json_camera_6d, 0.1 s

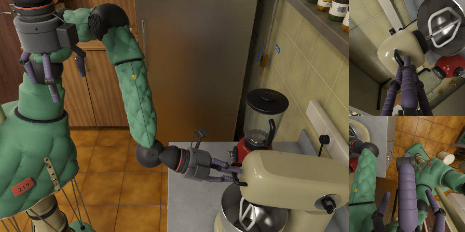R -242 -63 596, 0 79 62, -70 44 -56, 102. L 166 161 785, 94 27 22, -35 74 58, 18. Camera 949, 0 -79 -62
{"right": {"position": [-0.242, -0.063, 0.596], "rotation": [0.709, 0.437, -0.553, -0.705, 0.438, -0.558], "gripper": 0.102}, "left": {"position": [0.166, 0.161, 0.785], "rotation": [0.004, 0.620, -0.785, -0.347, 0.737, 0.580], "gripper": 0.018}}

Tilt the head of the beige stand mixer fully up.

{"right": {"position": [-0.241, -0.063, 0.596], "rotation": [0.709, 0.437, -0.553, -0.705, 0.438, -0.558], "gripper": 0.102}, "left": {"position": [0.197, 0.112, 0.744], "rotation": [-0.005, 0.620, -0.785, -0.421, 0.711, 0.564], "gripper": 0.012}}
